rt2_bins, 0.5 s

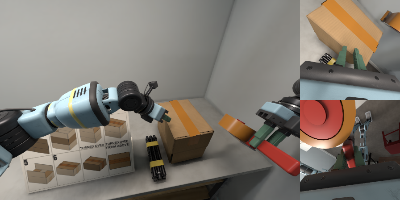R 396 -328 1054, -28 50 -82, -32 -85 -41, 22. L 548 -66 1025, 31 -62 -72, -77 -61 19, 20. Base. Head 0 34. Camera 188 0 1362, 83 0 -56, 0 -100 0

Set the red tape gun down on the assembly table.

0 182 98 83 85 100 153 254 123 133 126 110 136 158 227 128 128 128 128 128
